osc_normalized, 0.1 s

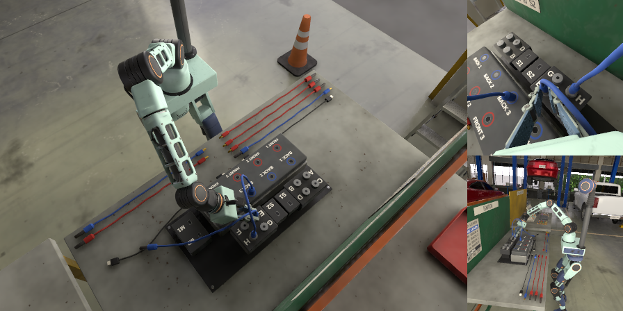R 647 -116 162, 33 52 -79, 86 -51 2, 16. Base. Camera 881 -370 1161, -39 31 -87, 63 78 -1

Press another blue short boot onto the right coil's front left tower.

[-0.003, -0.001, 0.003, 0.000, 0.000, 0.000, 0.89, 0.000, 0.000, 0.000]
